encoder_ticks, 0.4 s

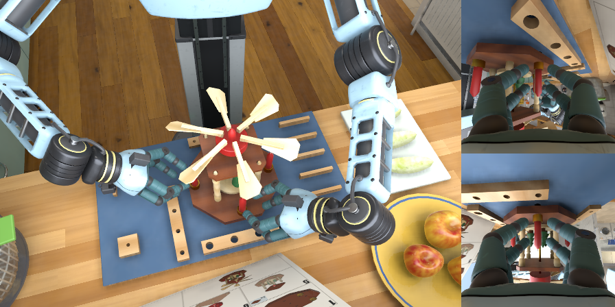R joints 52 52 -66 97 -67 62 20, 455 -92 78, -9 76 -65, -99 -12 0, 27, tips 19 -22 131, 19 21 131, -19 21 131, -19 -22 131. L joints 64 15 -56 40 -77 96 -11, 535 69 76, -38 -66 -65, 87 -49 0, 27, tips 19 22 131, 19 -21 131, -19 -22 131, -19 21 131. Torso joints 783. Base. Camera 792 -5 738, -51 4 -86, 8 100 0
2641,2642,1298,3153,1283,2749,2279,27,19,-22,131,19,21,131,-19,21,131,-19,-22,131,2779,2223,1406,2500,1170,3142,1928,27,19,22,131,19,-21,131,-19,-22,131,-19,21,131,783,0,0,2048

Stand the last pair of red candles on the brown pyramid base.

2632,2690,1316,3167,1308,2761,2260,27,19,-22,131,19,22,131,-19,21,131,-19,-23,130,2719,2342,1443,2659,1188,3064,2045,27,19,22,131,19,-22,131,-19,-22,131,-19,22,131,783,0,0,2048
